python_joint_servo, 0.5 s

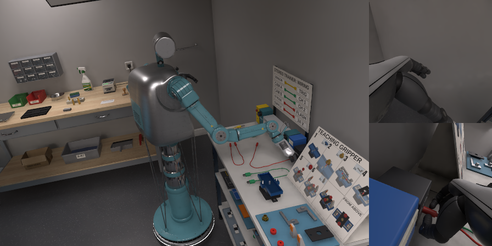R joints 24 22 12 69 -16 -74 105, 490 -566 30, 46 -3 -89, -34 -93 -15, 8, tips 17 30 106, 18 61 108, 6 45 63. L joints -28 51 35 134 57 -54 67, 399 361 263, 39 -60 -70, -84 -54 0, 96, tips 15 12 123, 21 -106 124, 4 -106 125. Torso joints 420. Base. Camera -475 -1414 933, 35 82 -45, 88 -45 -13
right.servo_j([0.410, 0.387, 0.217, 1.196, -0.271, -1.284, 1.835])
right.gripper.move(0.008)
right.move_thumb(0.017, 0.030, 0.106)
right.move_index(0.018, 0.061, 0.108)
right.move_middle(0.006, 0.045, 0.063)
left.servo_j([-0.496, 0.890, 0.608, 2.334, 0.993, -0.937, 1.169])
left.gripper.move(0.096)
left.move_thumb(0.015, 0.012, 0.123)
left.move_index(0.021, -0.106, 0.124)
left.move_middle(0.004, -0.106, 0.125)
torso.move(0.420)
base.move(0.000, 0.000, 0.000)

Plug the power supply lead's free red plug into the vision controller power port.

right.servo_j([0.357, 0.384, 0.237, 1.313, -0.258, -1.350, 1.815])
right.gripper.move(0.013)
right.move_thumb(0.017, 0.028, 0.106)
right.move_index(0.017, 0.067, 0.107)
right.move_middle(0.006, 0.044, 0.073)
left.servo_j([-0.497, 0.889, 0.610, 2.335, 0.995, -0.937, 1.168])
